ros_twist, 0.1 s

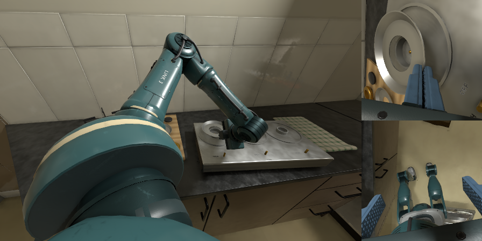R 403 -107 479, 0 0 -100, 0 -100 0, 110. L 440 341 122, 26 62 -74, -28 -68 -68, 2. Base. Head 60 34. Camera 73 77 492, 41 72 -56, 87 -50 0

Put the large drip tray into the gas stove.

right_twist: {linear: {x: 0.000, y: 0.000, z: 0.000}, angular: {x: 0.00, y: 0.00, z: 0.00}}
right_gripper: {position: 0.110}
left_twist: {linear: {x: 0.000, y: 0.000, z: 0.000}, angular: {x: 0.00, y: 0.00, z: 0.00}}
left_gripper: {position: 0.000}
cmd_vel: {linear: {x: 0.000, y: 0.000}, angular: {z: 0.00}}
head: {pan: 0.00, tilt: 0.00}
